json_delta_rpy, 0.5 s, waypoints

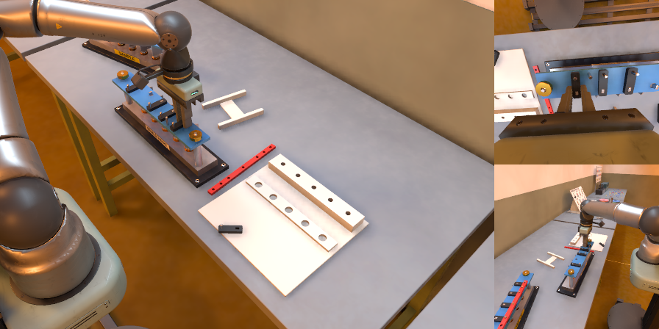R 427 113 129, -1 0 -100, -1 100 0, 16. Camera 24 -570 782, 46 52 -72, 75 -66 -1

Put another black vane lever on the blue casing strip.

{"arm": {"position": {"x": -1.0, "y": -1.0, "z": 10.6}, "rotation": {"roll": 0.0, "pitch": -0.1, "yaw": -0.3}, "grip": 0.28}}
